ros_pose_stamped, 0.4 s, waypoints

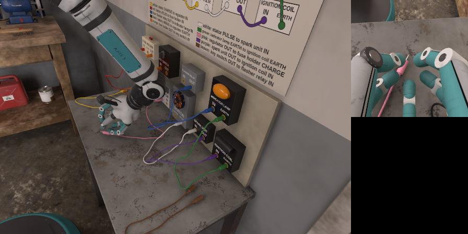R 503 -117 54, -37 58 -73, 92 33 -21, 30, tips 0 -23 146, 22 -7 146, 14 19 146, -14 19 147, -22 -7 146. Base. Camera 216 -711 553, 59 55 -59, 71 -70 5
pose: {position: {x: 0.5025, y: -0.1172, z: 0.0538}, orientation: {x: -0.567, y: -0.737, z: -0.125, w: 0.345}}
gripper: {position: 0.0297}
thumb: {thumb_x: 0.0000, thumb_y: -0.0225, thumb_z: 0.1464}
index: {index_x: 0.0215, index_y: -0.0072, index_z: 0.1464}
middle: {middle_x: 0.0136, middle_y: 0.0185, middle_z: 0.1465}
ring: {ring_x: -0.0136, ring_y: 0.0185, ring_z: 0.1467}
little: {little_x: -0.0217, little_y: -0.0073, little_z: 0.1462}
base: {forward: 0.0000, left: 0.0000, turn_left: 0.000}

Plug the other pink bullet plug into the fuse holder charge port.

pose: {position: {x: 0.5018, y: -0.1168, z: 0.0511}, orientation: {x: -0.567, y: -0.737, z: -0.124, w: 0.346}}
gripper: {position: 0.0250}
thumb: {thumb_x: 0.0000, thumb_y: -0.0205, thumb_z: 0.1454}
index: {index_x: 0.0195, index_y: -0.0062, index_z: 0.1454}
middle: {middle_x: 0.0116, middle_y: 0.0165, middle_z: 0.1455}
ring: {ring_x: -0.0116, ring_y: 0.0155, ring_z: 0.1457}
little: {little_x: -0.0198, little_y: -0.0063, little_z: 0.1452}
base: {forward: -0.0002, left: 0.0001, turn_left: 0.000}
